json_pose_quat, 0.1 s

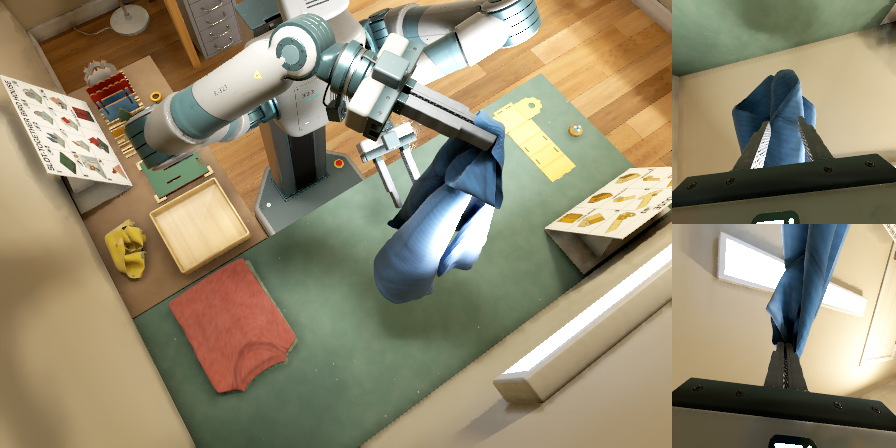R 645 -90 962, 86 50 -10, -50 87 0, 3. L 530 -25 473, 90 -11 -41, 12 99 0, 50. Base. Camera 794 -418 1452, -29 20 -94, 55 83 1
{"right": {"position": [0.645, -0.090, 0.962], "rotation": [0.649, -0.191, 0.715, 0.173], "gripper": 0.003}, "left": {"position": [0.530, -0.025, 0.473], "rotation": [0.542, 0.052, 0.838, -0.034], "gripper": 0.050}, "base": [0.000, 0.000, 0.000]}

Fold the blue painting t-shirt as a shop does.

{"right": {"position": [0.646, -0.090, 0.962], "gripper": 0.005}, "left": {"position": [0.550, -0.031, 0.464], "rotation": [0.542, 0.053, 0.838, -0.034]}, "base": [0.000, 0.000, 0.001]}
